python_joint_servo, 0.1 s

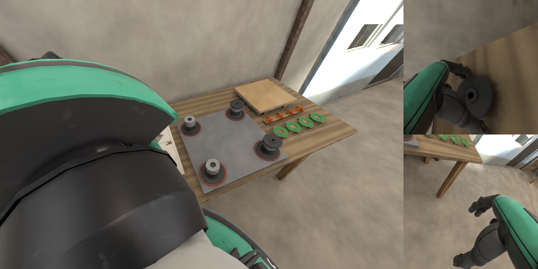R joints 26 106 -39 125 91 -32 4, 401 -337 217, 0 1 -100, 91 42 1, 84, tips 15 -3 124, 24 96 125, 6 96 125, -10 40 66, -22 39 59. L joints 80 100 -147 59 107 -60 139, -61 735 6, 0 0 -100, 100 6 0, 96, tips 15 12 123, 24 -106 124, 7 -106 125, -10 -41 66, -22 -40 59. Torso joints 317. Base. Head 52 48. Camera 72 62 591, 37 53 -76, 79 -61 -4
right.servo_j([0.455, 1.843, -0.684, 2.190, 1.589, -0.554, 0.064])
right.gripper.move(0.084)
right.move_thumb(0.015, -0.003, 0.124)
right.move_index(0.024, 0.096, 0.125)
right.move_middle(0.006, 0.096, 0.125)
right.move_ring(-0.010, 0.040, 0.066)
right.move_little(-0.022, 0.039, 0.059)
left.servo_j([1.399, 1.741, -2.573, 1.032, 1.872, -1.056, 2.430])
left.gripper.move(0.096)
left.move_thumb(0.015, 0.012, 0.123)
left.move_index(0.024, -0.106, 0.124)
left.move_middle(0.007, -0.106, 0.125)
left.move_ring(-0.010, -0.041, 0.066)
left.move_little(-0.022, -0.040, 0.059)
torso.move(0.317)
base.move(0.000, 0.000, 0.000)
head.move(0.909, 0.836)

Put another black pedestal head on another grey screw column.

right.servo_j([0.455, 1.842, -0.683, 2.190, 1.588, -0.556, 0.064])
right.gripper.move(0.085)
right.move_middle(0.006, 0.097, 0.125)
right.move_ring(-0.010, 0.041, 0.065)
right.move_little(-0.021, 0.039, 0.059)
left.servo_j([1.400, 1.741, -2.573, 1.032, 1.872, -1.057, 2.429])
left.move_thumb(0.015, 0.007, 0.124)
left.move_index(0.023, -0.097, 0.125)
left.move_middle(0.007, -0.101, 0.125)
